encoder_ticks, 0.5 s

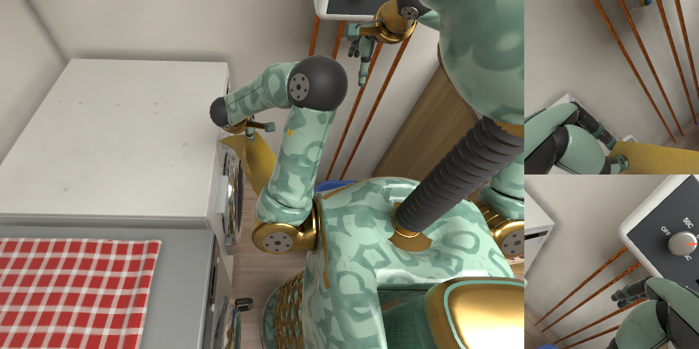R joints 148 2 75 68 114 86 -118, 395 17 1092, 0 0 -100, 100 0 0, 81, tips 13 -10 103, 18 89 104, 3 90 105. L joints 160 -13 -39 132 -93 47 85, 358 237 911, 0 -19 -98, -100 0 0, 0, tips 12 -30 104, 14 -43 104, 5 -38 53. Torso joints 573. Camera -115 217 1439, 56 -1 -83, 1 -100 2
3731,2076,2907,2823,3349,3025,707,81,13,-10,103,18,89,104,3,90,105,3870,1895,1601,3549,989,2588,3017,0,12,-30,104,14,-43,104,5,-38,53,573

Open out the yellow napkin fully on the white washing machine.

3731,2077,2907,2824,3349,3025,706,81,13,-10,103,18,89,104,3,90,105,3835,1979,1489,3457,909,2586,2957,0,14,-41,101,16,-31,99,5,-38,53,573
